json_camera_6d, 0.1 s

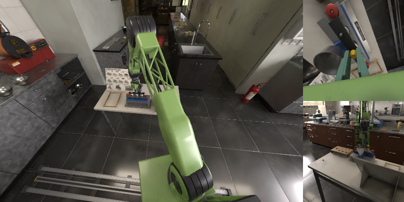R -163 -96 1109, 0 69 72, -35 68 -65, 16. Base. Camera 938, 0 -69 -72
{"arm": {"position": [-0.163, -0.096, 1.109], "rotation": [0.936, 0.253, -0.244, -0.352, 0.676, -0.648], "gripper": 0.016}, "base": [0.000, 0.000, 0.000]}

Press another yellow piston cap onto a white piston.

{"arm": {"position": [-0.163, -0.092, 1.114], "rotation": [0.936, 0.253, -0.244, -0.352, 0.676, -0.647], "gripper": 0.007}, "base": [0.000, 0.000, 0.000]}
